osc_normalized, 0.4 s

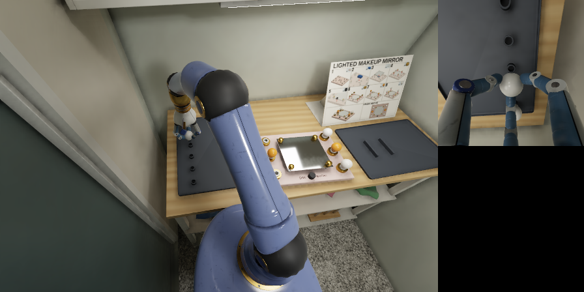R 552 196 90, 0 0 -100, 56 83 0, 32, tips 0 -24 146, 22 12 146, -21 12 146. Base. Camera 13 140 706, 59 -9 -80, -15 -99 0

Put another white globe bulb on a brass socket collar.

[-0.011, -0.095, 0.010, 0.000, -0.001, -0.028, 0.76, 0.000, 0.000, 0.000, 0.000, 0.000, 0.000, 0.000, 0.000, 0.000, 0.000, 0.000, 0.000]
